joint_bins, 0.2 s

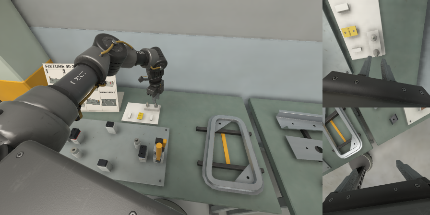R joints -6 128 10 130 -65 30 143, 343 -456 401, 0 0 -100, 0 -100 0, 110. L joints 89 16 -125 53 -59 19 34, 651 279 104, 0 0 -100, 99 -15 0, 28. Torso joints 829. Base. Head 22 50. Camera 122 29 720, 60 24 -77, 38 -93 0

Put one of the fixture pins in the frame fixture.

128 128 128 128 128 128 128 255 128 129 128 129 128 128 128 64 128 128 128 128 128 128
